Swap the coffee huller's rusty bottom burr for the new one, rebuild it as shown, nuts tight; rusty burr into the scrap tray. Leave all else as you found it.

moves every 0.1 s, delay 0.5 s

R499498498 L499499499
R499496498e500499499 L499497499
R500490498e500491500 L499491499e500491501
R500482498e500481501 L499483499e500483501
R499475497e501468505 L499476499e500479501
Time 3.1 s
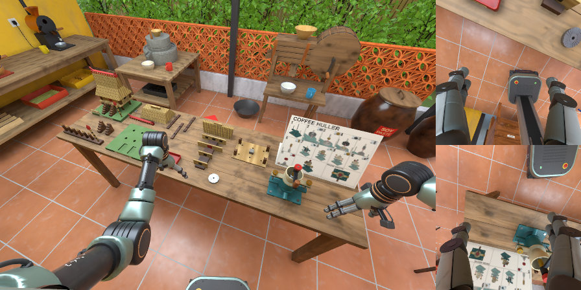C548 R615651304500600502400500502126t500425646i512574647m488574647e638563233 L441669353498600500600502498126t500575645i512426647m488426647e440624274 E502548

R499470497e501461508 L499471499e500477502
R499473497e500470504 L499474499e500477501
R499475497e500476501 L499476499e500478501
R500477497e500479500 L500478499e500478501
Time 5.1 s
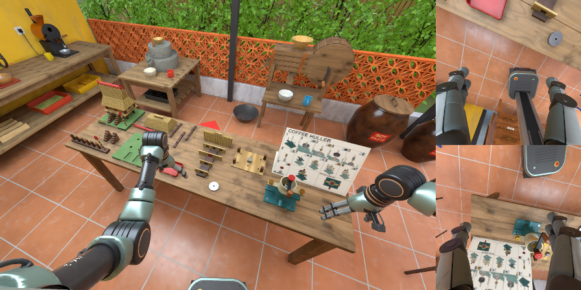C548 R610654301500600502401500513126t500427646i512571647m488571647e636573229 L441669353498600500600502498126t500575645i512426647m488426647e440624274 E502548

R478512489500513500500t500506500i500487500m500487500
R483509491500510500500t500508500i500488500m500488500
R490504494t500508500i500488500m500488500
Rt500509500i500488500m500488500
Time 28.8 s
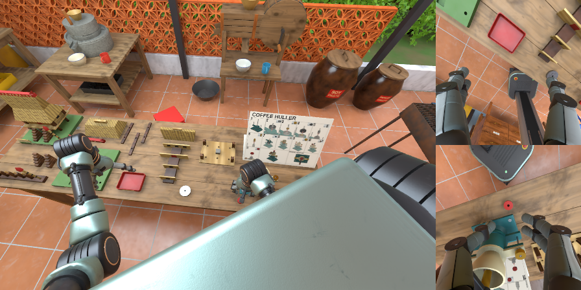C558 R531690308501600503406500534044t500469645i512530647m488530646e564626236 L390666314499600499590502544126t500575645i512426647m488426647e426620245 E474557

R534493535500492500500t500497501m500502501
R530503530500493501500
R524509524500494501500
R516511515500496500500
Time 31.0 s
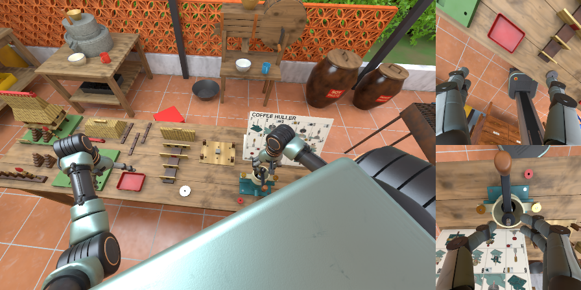C558 R552675330500600503400500507040t500471646i512528646m488528647e600613267 L390666314499600499590502544126t500575645i512426647m488426647e426620244 E474557

hold
R500499499t500504500i500496500m500495499
Rt500512500i500489500m500487499
Rt500512500i500489501
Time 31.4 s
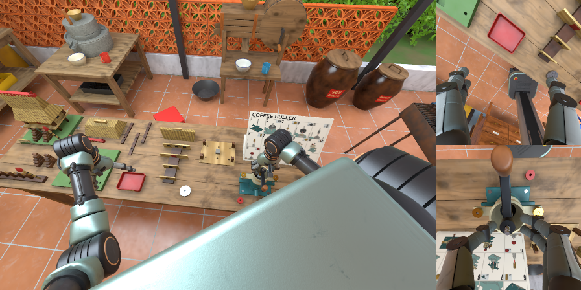C558 R552680330500600503400500506040t500471646i512528646m488528647e597616264 L390666314499600499590502544126t500575645i512426647m488426647e426620244 E474557

Rt500511500i500489500m500488500
Rt500503498i500500499m500500499
Rt500511494i500495497m500496497
Rt500522488i500488493m500487493
Rt500528485i500482492m500481491
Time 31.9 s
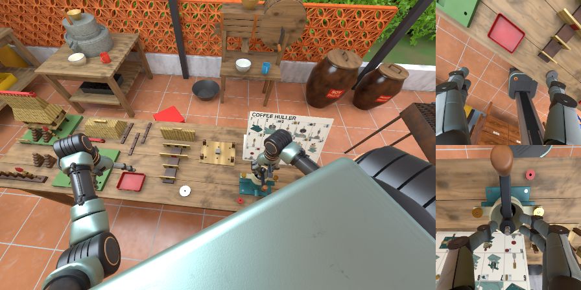C558 R551680330500600503400500506032t500475646i512524646m488524647e597616264 L390666314499600499590502544126t500575645i512426647m488426647e426620244 E474557

Rt500526486
R498498499t500527486i500482493m500479491
hold
hold
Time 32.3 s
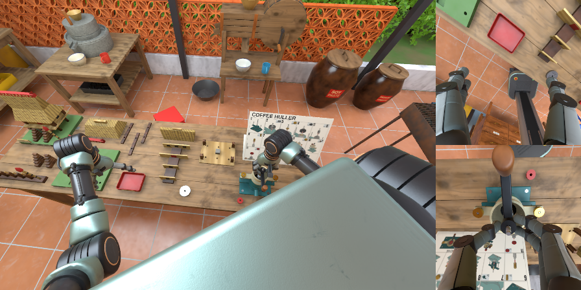C558 R552680330500600503400500506019t500480645i512517646m488517646e597616264 L390666314498600499590502544126t500575645i512426647m488426647e426620244 E474557

R498492500
R498485500
R498478499
R499474499
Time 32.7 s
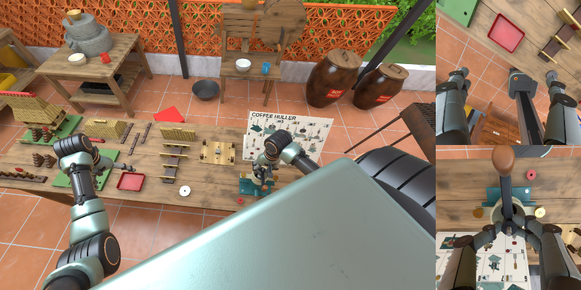C558 R552680330500600503400500506015t500483644i512514644m488516645e597616264 L390666314498600499590502544126t500575645i512426647m488426647e426620244 E474557

R499477500
R499482500
R499490499t500524489i500484493m500480492
R500494499t500518493i500488495m500484495
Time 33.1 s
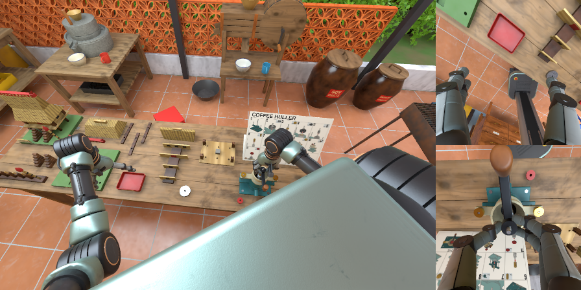C558 R552678330500600503400500506015t500483644i512514645m488516645e598615265 L390666314499600499590502544126t500575645i512426647m488426647e426620244 E474557

Rt500520491i500486494m500482493
Rt500523489i500484492m500480492
Rt500526487i500481491m500478490
hold
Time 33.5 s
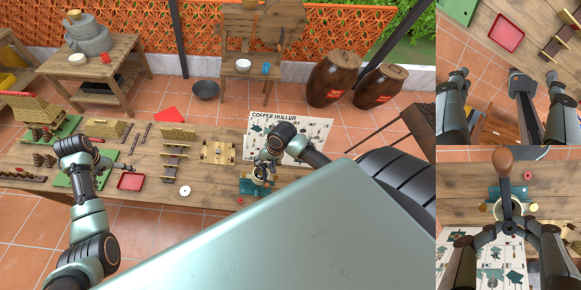C558 R552669330500600503400500506015t500483644i512514645m488516645e604610269 L390666314499600499590502544126t500575645i512426647m488426647e426620244 E474557

R498498499499500500500
R491493502499501500500
R482490505499502501500
R471499509499503501500
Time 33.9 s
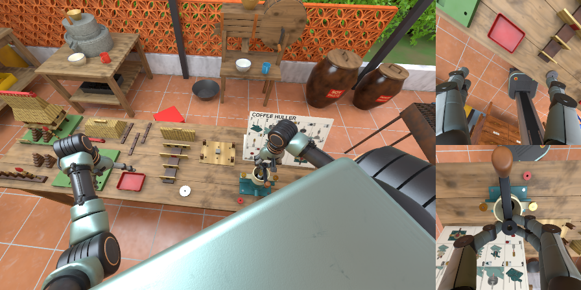C558 R552668330500600503400500506015t500483644i512515645m488516645e604609270 L390666314499600499590502544126t500575645i512426647m488426647e426620244 E474557

R463512512498503501500
R458522512497504501500
R458531512497504501500
R462537511498504501500
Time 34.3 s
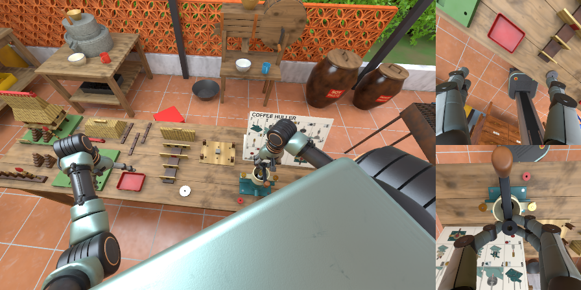C558 R550667330500600502400500506015t500484644i512514645m488516645e602611270 L390666314499600499590502544126t500575645i512426647m488426647e426620244 E474557

R467540511499504501500
R472542511499504502500
R475544510498504502500
R479547508498504502500
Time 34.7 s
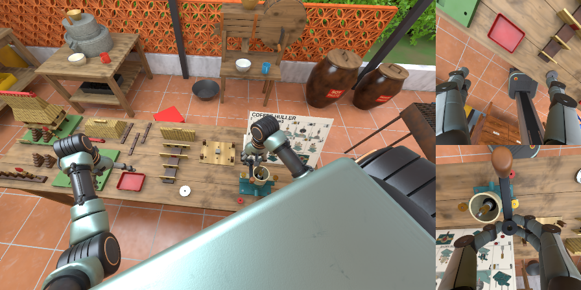C558 R536672335498600499401498511015t500484644i512514645m488516645e577626270 L390666314498600499590502544126t500575645i512426647m488426647e426620244 E474557

R483549506498504502500
R488548503499504502500
R492543501499504501500
R496535500499503501500
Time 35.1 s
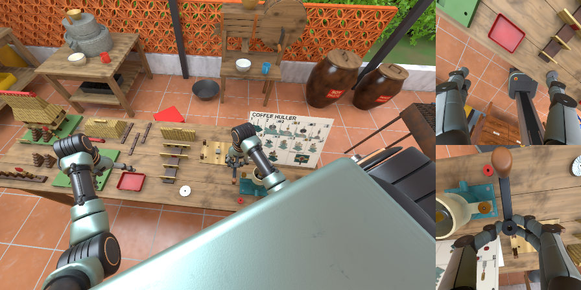C558 R521689340496600496401497517015t500484644i512514645m488516645e556630272 L391666314499600499590502544126t500575645i512426647m488426647e427620244 E474557

R500526501499502501500
R501519500500502501500
R501512500
R501507499
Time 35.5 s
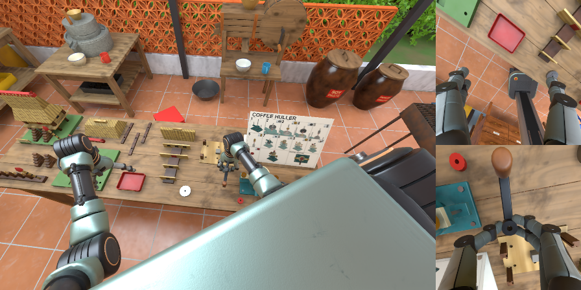C558 R513711343494600492403496522015t500484644i512514645m488516645e547629279 L391666314499600499590502544126t500575645i512426647m488426647e427620244 E474557

R500504498t500522489i500483491m500479491
Rt500510496i500492497m500490497
R500499499t500499500i500501500m500501500
Rt500498500i500502500m500502500
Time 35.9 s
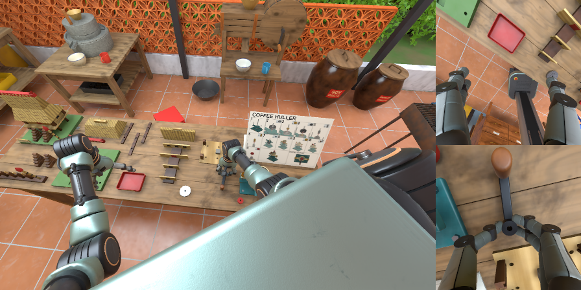C558 R511724343492599491404495526014t500484644i512514645m488516645e542626286 L391666314499600499590502544126t500575645i512426647m488426647e426620244 E474557

Rt500498500i500503500m500503500
Rt500497500i500503500m500503500
Rt500491501i500510501m500509501
Rt500488501i500510501
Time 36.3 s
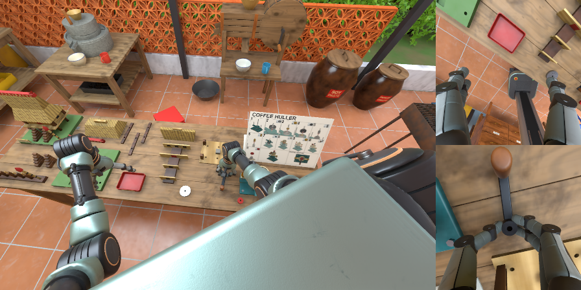C558 R511726343492599492404495526015t500483644i512514645m488516645e541626287 L391666314499600499590502544126t500575645i512426647m488426647e426620244 E474557

Rt500488501
Rt500489501i500505501
Rt500492501
Rt500494501
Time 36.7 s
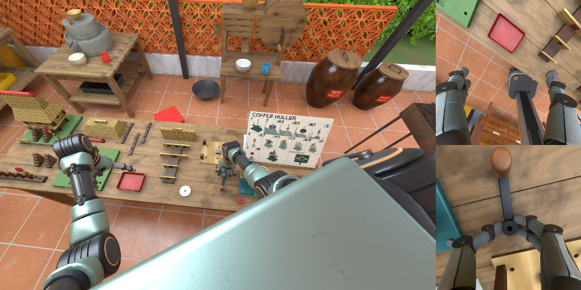C558 R511726343492599491404495526021t500481644i512517645m488520646e541626287 L391666314499600499590502544126t500575645i512426647m488426647e426620244 E474557

hold
Rt500497501
hold
Rt500498501
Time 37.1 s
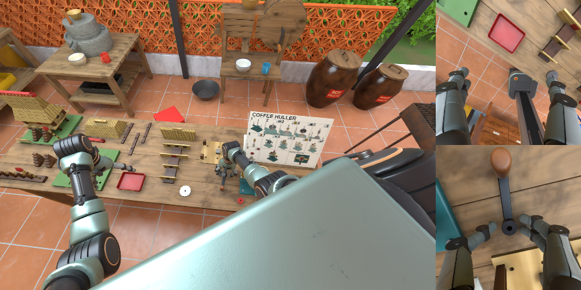C558 R511726344492599491404495526039t500470645i512526646m488527647e542626288 L391666314499600499590502544126t500575645i512426647m488426647e426620244 E474557

Rt500499501
hold
R501492498t500500501
R501479499500499500500
R508467503501492500500t500503500
R517462508502483501500i500498500m500498500
R527461511502476501500t500507499i500495500m500495500
R532464510502474501500
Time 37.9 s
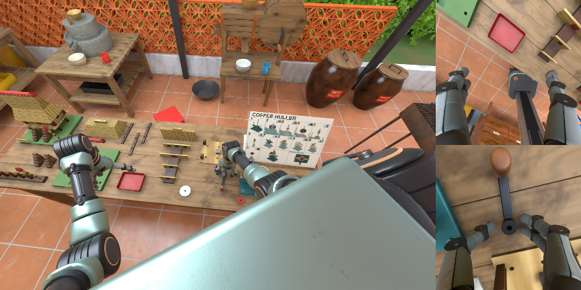C558 R511726344492599491404495526043t500468646i512528647m488528647e541625288 L391666314499600499590502544126t500575645i512426647m488426647e426620244 E474557

R538466510502474500500t500506498i500496499m500497499
R541468510502474500500t500501500i500499500m500499500
R543469510502474500500t500505499i500496499m500496499
R544469508502474500500t500511497i500491498m500491498
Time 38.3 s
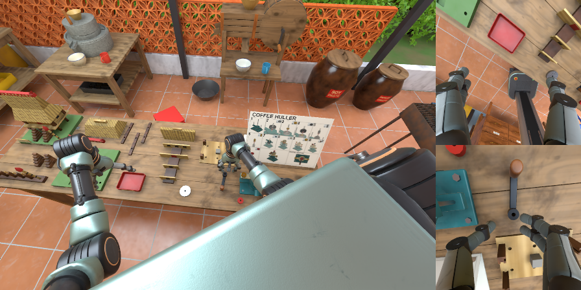C558 R516712346493599492401494510040t500470646i512527647m488527647e547628282 L391666314499600499590502544126t500575645i512426647m488426647e427620244 E474557

R544471504502474501500t500500501i500501500m500501500
R544474501502474500500i500503501m500503501
R545478498502474500500t500494502
R547480495502474500500
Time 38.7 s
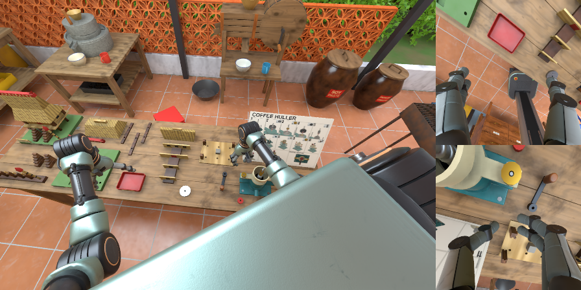C558 R532697352496600494405494470031t500475645i512523646m488523646e561627282 L390666314499600499590502544126t500575645i512426647m488426647e426620244 E474557

R546486487502475501500
R542492478502474501500
R531501468502474500500
R517511461502475500500
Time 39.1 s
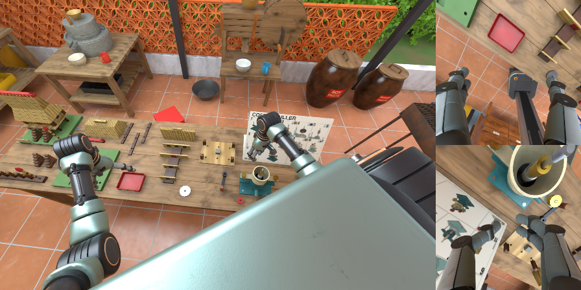C558 R550685354497600496424495436027t500477645i512522646m488522646e580622283 L390666314499600499590502544126t500575645i512426647m488426647e426620244 E474557

R506516461502478501500
R497516468502482501500
R495513475501486500500
R496509483501491500500
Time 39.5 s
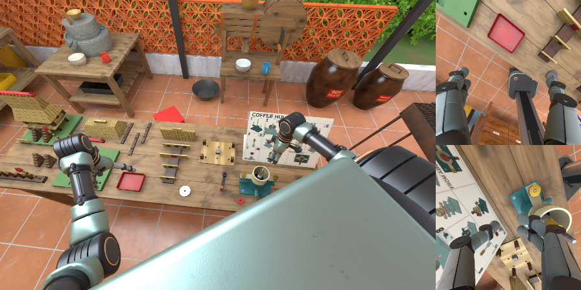C558 R568681347498600498454497411030t500476645i512523647m488523647e604607280 L390666314499600499590502544126t500575645i512426647m488426647e426620244 E474557

R497505490501495500500
R498503494500497500500
R499501496
hold
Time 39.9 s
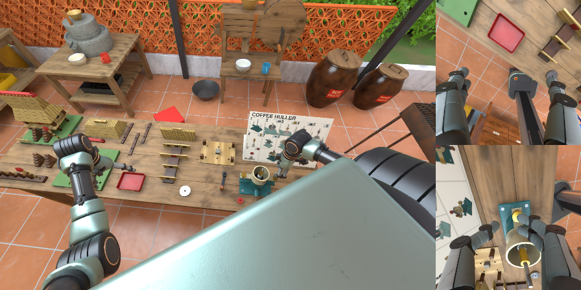C558 R570688333497600500484500401030t500476645i512523647m488523647e612600271 L390666314499600499590502544126t500575645i512426647m488426647e426620245 E474557

hold
R500506497
R500513496
R500515497
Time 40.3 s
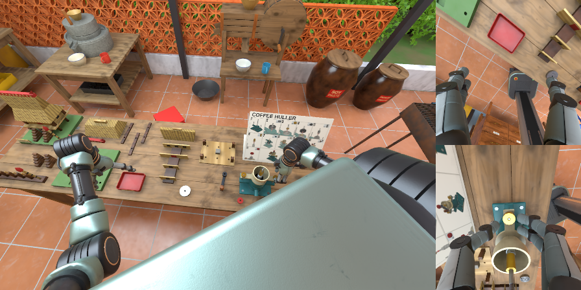C558 R568690329497600500491500400030t500476645i512523647m488523647e611602266 L390666314499600499590502544126t500575645i512426647m488426647e426620244 E474557

R499512500
R494507508
R491502515
R506500511
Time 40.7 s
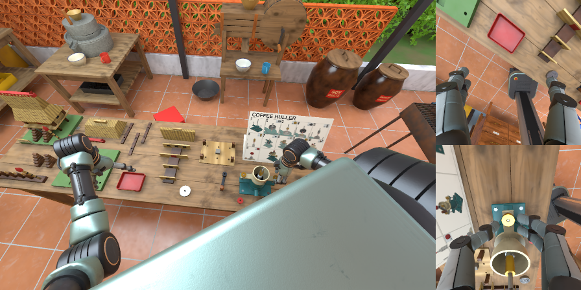C558 R569692328498600500491500400030t500476645i512523647m488523647e611603265 L390666314499600499590502544126t500575645i512426647m488426647e426620244 E474557

R522500502
R527500491i500492498
R522500482i500496499m500495499
R505499479i500499500m500493499
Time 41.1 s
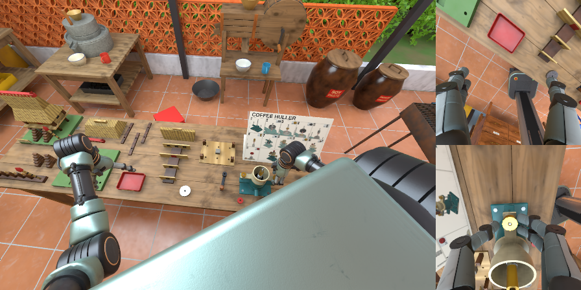C558 R567697331498600500491500400030t500476645i512524647m488523647e605609264 L390666314499600499590502544126t500575645i512426647m488426647e426620245 E474557

R488498481m500498499
R475498490m500499500
R468499500
R464498511m500501500
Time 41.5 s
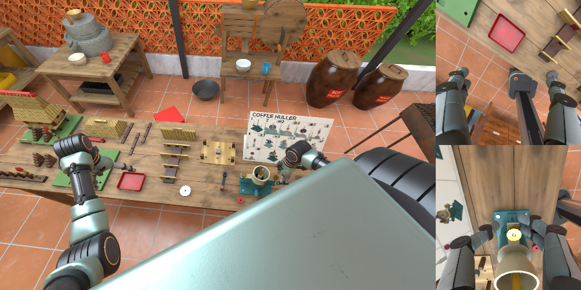C558 R575697330498600500491500400032t500476645i512523646m488526647e610605266 L391666314499600499590502544126t500575645i512426647m488426647e426620245 E474557

R461498519
R467497524501497506500t500501501
R501499497499500496500t500502500 L490505502 B500500500
Rt500501500
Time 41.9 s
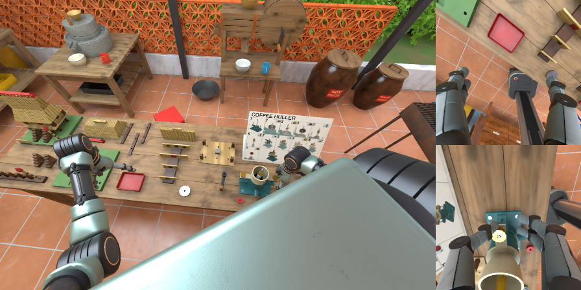C558 R571697324501600500490500400032t500474646i512523647m488522646e609605262 L390665314498600499590502544126t500575645i512426647m488426647e425620245 E474557

hold
hold
R506500496
R501499497499500500500t500505499
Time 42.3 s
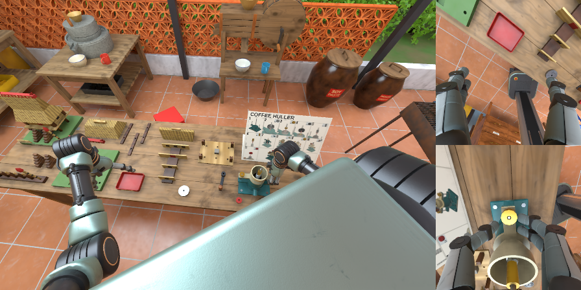C558 R563697330500600501488501401030t500476646i512523647m488523646e599613263 L389666314498600499590502544126t500575645i512426647m488426647e424620244 E474557

Rt500505498
hold
R498499500500504501500
R499499501501508503500t500505499
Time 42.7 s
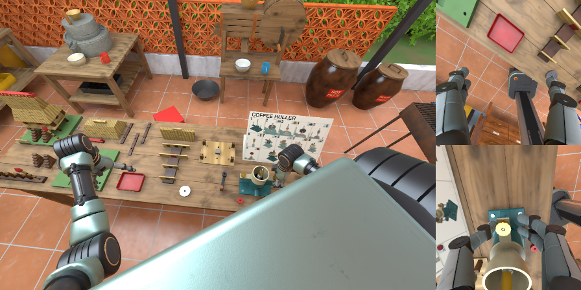C558 R569697326504600500488501401034t500473646i512523647m488523646e604610261 L390665314498600499590502544126t500575645i512426647m488426647e425620244 E474557

R500498501501511503500t500505499
R500497502500512503500t500505499
R500498502500513503500
R500499501501513503500
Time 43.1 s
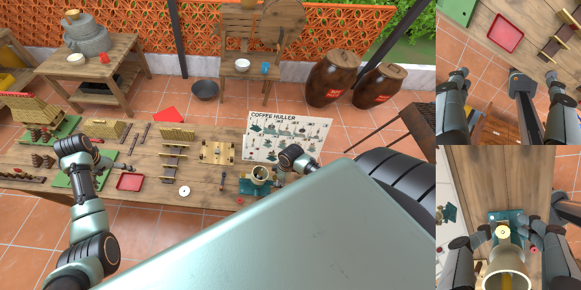C558 R570697326504600499487500401033t500473646i512523647m488523646e605610261 L390666314499600499590502544126t500575645i512426647m488426647e426620244 E474557

R501499499501509502500
Rt500500501
R500499499500501500500t500498501
Rt500500501i500498500m500499500
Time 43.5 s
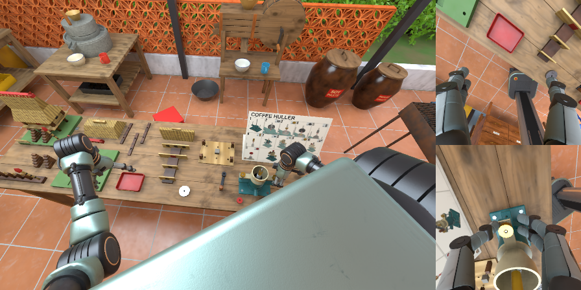C558 R570697328500600499471499404029t500477645i512523647m488523646e606608263 L390666314498600499590502544126t500575645i512426647m488426647e426620245 E474557

Rt500504500i500490500m500491500
Rt500505500i500489500m500489500
Rt500505500i500494500m500490500
Rt500502499m500499499
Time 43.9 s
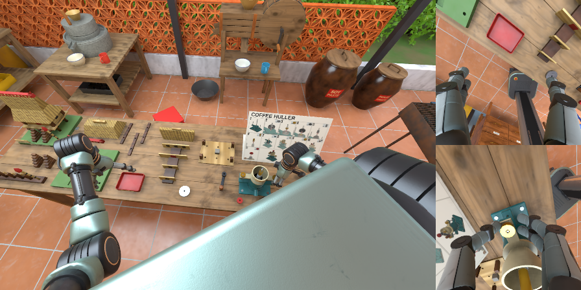C558 R570697328497600500461499408028t500478645i512523647m488523646e608607264 L390666314499600499590502544126t500575645i512426647m488426647e426620244 E474557

Rt500512495i500493496m500492496
Rt500521490i500486493m500485493
Rt500526487i500482491m500480491
R499498498t500521490i500489495m500481492
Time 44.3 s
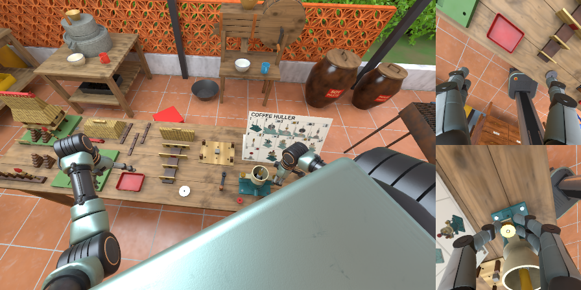C558 R570697328498600500460499408019t500480646i512515647m488517647e607607264 L390666314499600499590502544126t500575645i512426647m488426647e426620244 E474557

Rt500521490i500494498m500478491
hold
Rt500521490i500498500m500476490
hold
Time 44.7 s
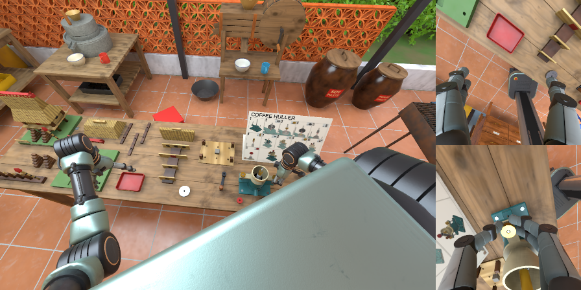C558 R570697328498600500460499408010t500484644i512506642m488517646e607607264 L390666314499600499590502544126t500575645i512426647m488426647e426620244 E474557

R497498498500496500500
R497498498500490500500
R497498498501484501500
R496498497501479501500
R496498496500476501500
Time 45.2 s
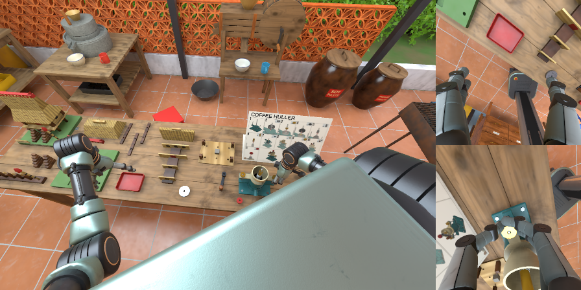C558 R571697328498600500460499408004t500486644i512497639m488518646e607607263 L390666314498600499590502544126t500575645i512426647m488426647e426620244 E474557

R496498496500476500500
R496498496500478500500
R496498495499480501500
R496498494499482501500 L499499497
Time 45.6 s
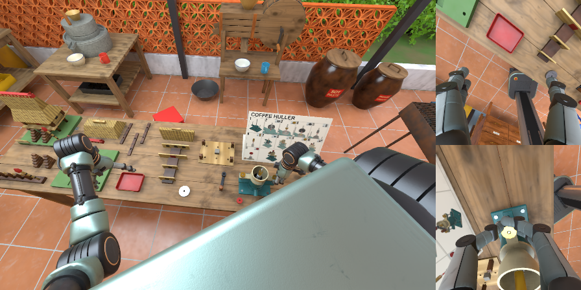C558 R570697328497600500476499403004t500486644i512496639m488517646e607607263 L390666314498600499590502544126t500575645i512426647m488426647e425620244 E474557

R496498493500486501500
R496498493500491501500
hold
hold
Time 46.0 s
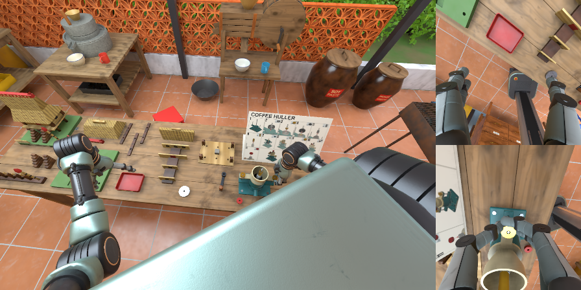C558 R570697328498600499510500400004t500485644i512496639m488517646e607607263 L390666314498600499590502544126t500575645i512426647m488426647e425620244 E474557

R499498493t500520490m500480492
R501499494499501500500t500509496m500491497
R500499493499506500500t500499500m500501500
R498499493499513500500t500498500i500502500m500502500
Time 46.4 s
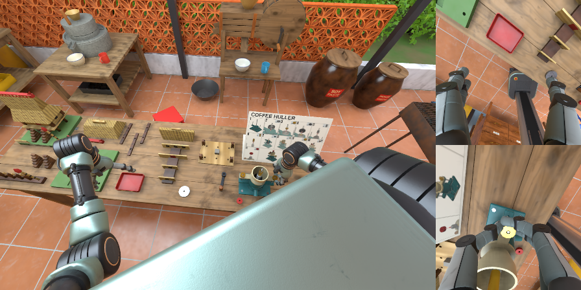C558 R569697328497600499527500404004t500485645i512496639m488516646e607607263 L390666314498600499590502544126t500575645i512426647m488426647e425620243 E474557

R496499493499517500500t500499500i500504501m500504500
R495499494500518500500t500499499i500505501m500505500
R496499496500520500500t500496499i500517504m500507500
R498500497500522500500t500496499i500523506m500504500
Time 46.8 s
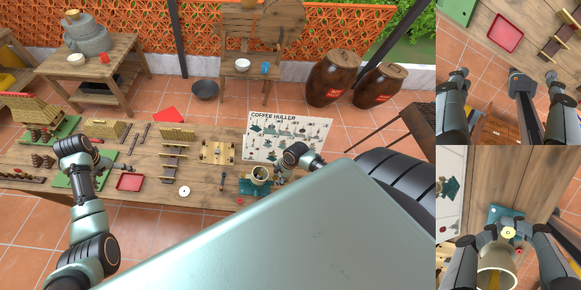C558 R570697328497600499525500403005t500484645i512496639m488516646e608606263 L390666314499600499590502544126t500575645i512426647m488426647e426620243 E474557

R499499498500521500500t500496500i500523506
R499499499500519500500i500513504
R500498499500512500500t500501501
R500499499
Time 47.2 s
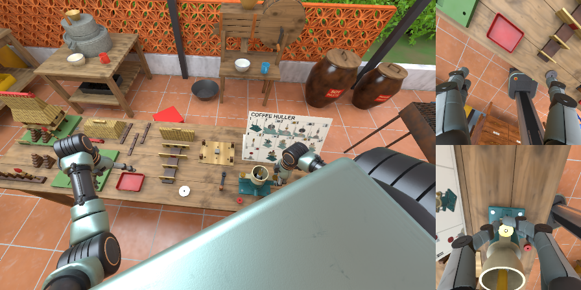C558 R569697327497600500500500400015t500478646i512499639m488520646e607607263 L390666314498600499590502544126t500575645i512426647m488426647e426620244 E474557

Rt500502500i500501500
R500499499
hold
R498498502
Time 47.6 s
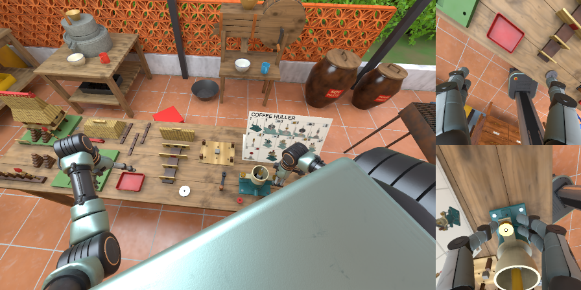C558 R570697328497600500471499404032t500474645i512522646m488523646e608607263 L390666314499600499590502544126t500575645i512426647m488426647e426620245 E474557

R496497505501501499500
R497497504
hold
R500499500500500500500
Rt500504500i500496500m500496500
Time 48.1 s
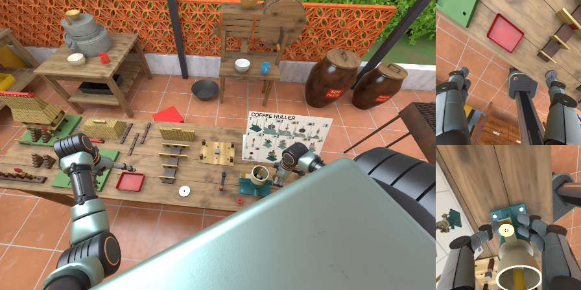C558 R570697328497600500470499405031t500476645i512523646m488523646e607607263 L390666314499600499590502544126t500575645i512426647m488426647e426620244 E474557

Rt500512500i500489500m500489500
Ri500489500m500489500
Rt500502499i500499500m500499500
Rt500504496i500498498m500495497
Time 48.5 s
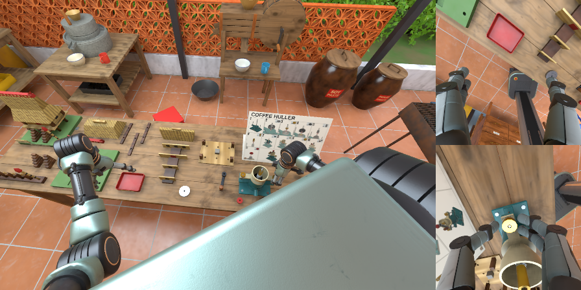C558 R569696329498600501469500405031t500476645i512523646m488523646e606608264 L390666314499600499590502544126t500575645i512426647m488426647e426620244 E474557

Rt500511493i500494496m500491495
Rt500512495i500493497
Rt500513495i500491497m500489496
R499498499500499500500t500510497i500493498m500490497
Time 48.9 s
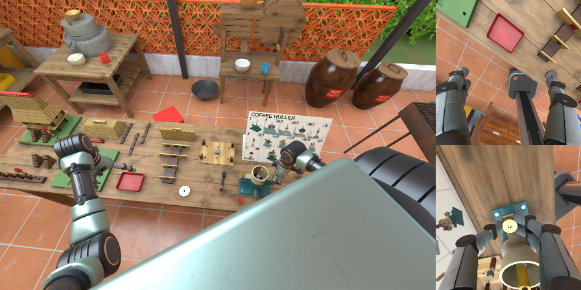C558 R569696330498600501469500405017t500483646i512516647m488518647e606608264 L390666314499600499590502544126t500575645i512426647m488426647e426620245 E474557

R499498499500495500500
R500498499500490500500
R500498499500486500500
R500498499500483500500
